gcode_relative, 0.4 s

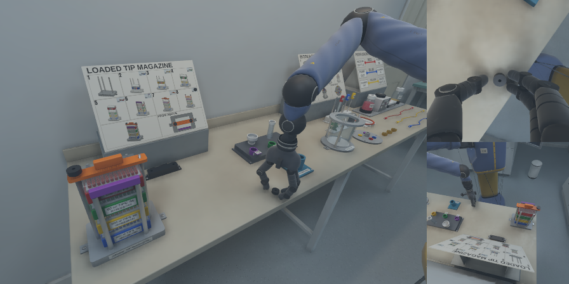R 527 -257 23, 1 0 -100, -100 3 -1, 39, tips 0 -31 177, 15 29 178, -15 30 178. Base. Camera 433 357 542, 44 -74 -50, -85 -53 4

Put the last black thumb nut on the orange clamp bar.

G91 G1 X0.0 Y0.0 Z0.0 A0.0 B0.0 C0.0 S20.2
M100 (thumb) 0.0 13.3 -0.7
M100 (index) 0.0 -11.4 -0.1
M100 (middle) 0.0 -11.1 -0.2
